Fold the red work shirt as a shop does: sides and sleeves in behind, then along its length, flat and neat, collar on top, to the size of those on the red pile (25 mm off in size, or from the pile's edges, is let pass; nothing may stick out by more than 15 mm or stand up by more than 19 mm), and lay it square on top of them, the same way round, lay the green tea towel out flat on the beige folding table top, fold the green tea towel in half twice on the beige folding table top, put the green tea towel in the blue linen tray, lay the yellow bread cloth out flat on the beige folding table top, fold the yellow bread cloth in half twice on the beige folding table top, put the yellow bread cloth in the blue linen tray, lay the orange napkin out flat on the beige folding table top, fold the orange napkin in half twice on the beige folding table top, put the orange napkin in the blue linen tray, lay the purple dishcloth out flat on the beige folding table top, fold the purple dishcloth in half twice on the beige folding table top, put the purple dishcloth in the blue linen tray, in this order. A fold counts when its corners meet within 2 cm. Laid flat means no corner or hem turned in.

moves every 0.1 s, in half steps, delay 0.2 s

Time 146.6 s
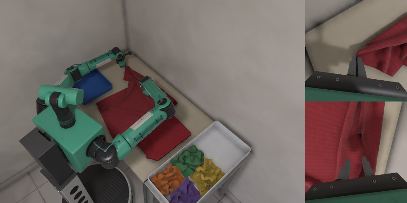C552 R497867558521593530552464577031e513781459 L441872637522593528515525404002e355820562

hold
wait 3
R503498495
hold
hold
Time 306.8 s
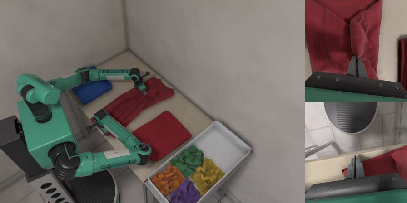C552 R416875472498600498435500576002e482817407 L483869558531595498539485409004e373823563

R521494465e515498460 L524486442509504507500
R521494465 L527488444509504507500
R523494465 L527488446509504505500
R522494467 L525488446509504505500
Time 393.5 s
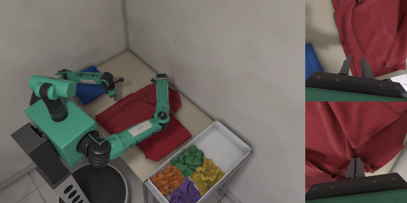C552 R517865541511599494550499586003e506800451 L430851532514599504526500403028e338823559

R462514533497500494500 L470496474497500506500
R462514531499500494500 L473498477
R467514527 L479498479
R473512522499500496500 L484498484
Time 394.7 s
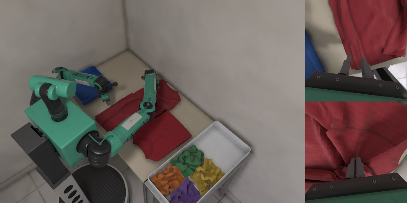C552 R503871555518598490550499587003e487801468 L419851523508600502526500403028e333819561

hold
B501503501
B503512506
L498500498 B505523512
R494498503498500498500 B506528514
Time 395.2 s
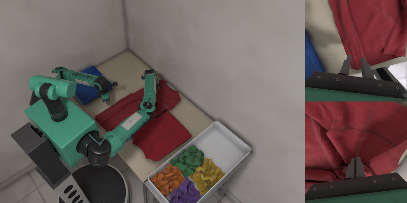C552 R503871555518598491550499587003e487801469 L418851523508600502526500404028e333819561

B505522511
hold
hold
hold
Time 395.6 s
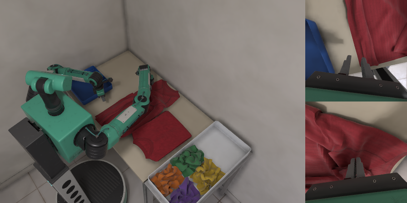C552 R490871570519598490547500588003e478801482 L407851534509600502530499405028e321820568

hold
hold
hold
hold
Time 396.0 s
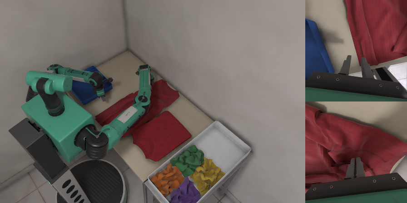C552 R492871567518598491547500588003e478801481 L409851532508600502530500404028e322820568

hold
hold
hold
hold
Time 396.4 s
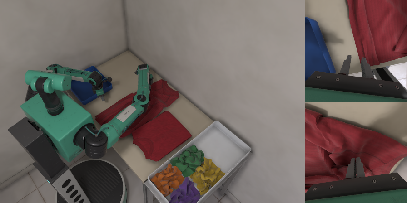C552 R491871568519598490547500588003e478801481 L408851533508600502530499405028e322820568

R497504496
R499512494
R501516494
R501514496
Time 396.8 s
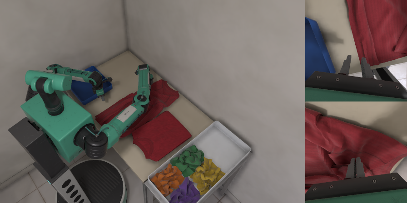C552 R491871568519598490547500588003e478801481 L408851533508600502530499405028e322820568

hold
hold
R499498496
hold
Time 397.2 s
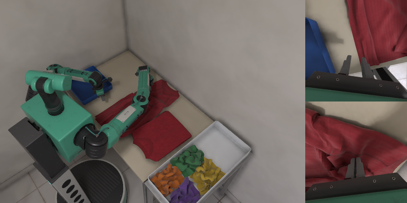C552 R492875568519598490547500588003e477802482 L408851533508600502530500405028e322820568

R499498496500500500515
R499498496
hold
hold
hold
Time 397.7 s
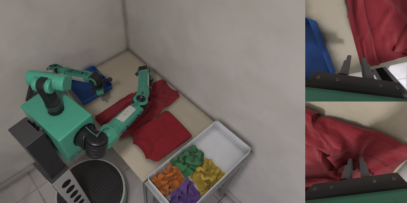C552 R491875568519598490547500588018e477802482 L408851533508600502530500405028e322820568

hold
hold
hold
R501498492
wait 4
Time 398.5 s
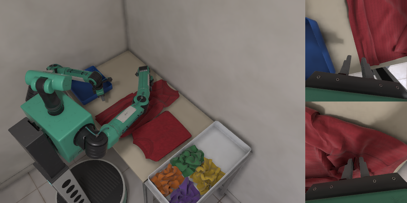C552 R492875568519598490547500588018e478802481 L408851533508600502530500405028e322820568

R499494496
R498492498500500500505
R496484501
R492478501
R492466499
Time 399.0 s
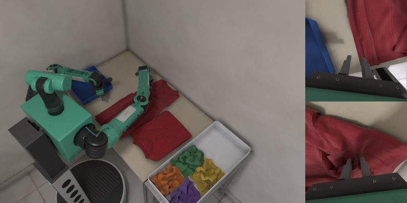C552 R492874568519598490547500588023e477802481 L408851533508600502530500405028e322820568

R492458497500500500504
R496452488
R499452478
R505452463502494502500
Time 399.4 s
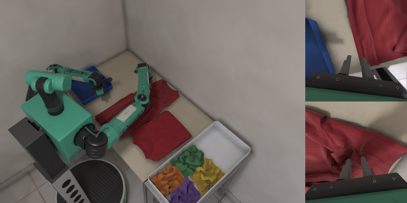C552 R490866568519598490547500588027e480798481 L408851533508600502530499405028e322820568

R509454450503488504500
R515458433501480508500
R517462421499476510505
R522464410501474510500
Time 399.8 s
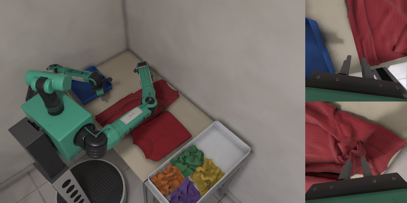C552 R491858561518598493542499591027e491796474 L408851533508600502530499405028e322820568

R522466406501474508497
R523468402501472508500
R523470402501472510500
R523474400499472510500
